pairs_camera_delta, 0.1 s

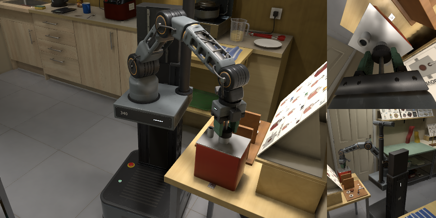R 206 66 961, -2 86 51, 94 -17 31, 45. Base. Camera 748, 1 -86 -51

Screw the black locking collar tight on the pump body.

position x=+0 y=+0 z=+0 rotation rx=-0.3 ry=+16.1 rz=+9.6 grip=-10
